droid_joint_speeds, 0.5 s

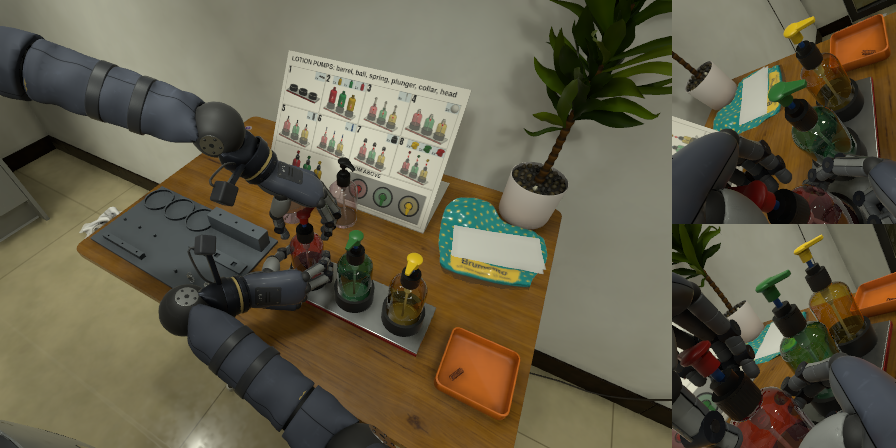R joints 29 -4 -72 91 -51 -115 161, 506 17 82, 94 4 -35, 4 -100 0, 53, tips 15 13 125, 24 81 125, 6 81 126, -10 43 56, -22 41 51. L joints 109 29 -121 104 99 -29 4, 512 17 137, 0 0 -100, -42 91 0, 52, tips 15 -13 124, 21 -80 126, 4 -80 126, -13 -81 122, -28 -83 109. Torso joints 620. Base. Camera 136 -197 604, 64 27 -72, 37 -93 -1

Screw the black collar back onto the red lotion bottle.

[0.00, 0.00, 0.00, -0.01, 0.00, 0.01, 0.01, 0.60, 0.000, 0.000, 0.000, 0.000, 0.000, 0.000, 0.000, 0.000, 0.000, 0.000, 0.000, 0.000, 0.000, 0.000, 0.000, -0.21, -0.02, 0.32, 0.28, -1.32, -0.83, 2.14, 0.46, 0.000, 0.000, 0.000, 0.000, 0.000, 0.000, 0.000, 0.000, 0.000, 0.000, 0.000, 0.000, 0.000, 0.000, 0.000, 0.004, 0.000, 0.000, 0.000]
